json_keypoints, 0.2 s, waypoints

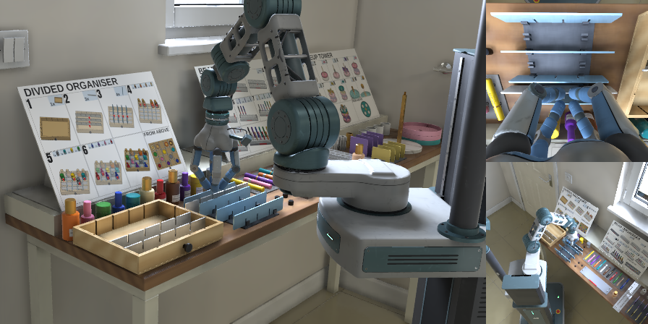R 373 -318 69, 0 0 -100, 100 -1 0, 16, tips 0 -17 157, 18 0 157, 0 18 158, -18 0 157. Base. Camera 512 1222 589, -13 -95 -29, -99 12 5
{"arm": {"points": [372.3, -317.9, 188.5, 354.5, -317.8, 68.5, 390.9, -318.2, 68.6], "thumb": [0.0, -17.4, 157.0], "index": [18.1, 0.0, 157.3], "middle": [0.0, 17.9, 157.6], "ring": [-17.7, 0.0, 157.5]}, "base": [0.0, 0.0, 0.000]}

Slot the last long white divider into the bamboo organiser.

{"arm": {"points": [367.7, -322.0, 184.0, 349.6, -321.9, 63.9, 386.5, -322.2, 64.0], "thumb": [0.0, -17.7, 157.1], "index": [18.2, 0.0, 157.3], "middle": [0.0, 17.9, 157.7], "ring": [-18.0, 0.0, 157.6]}}
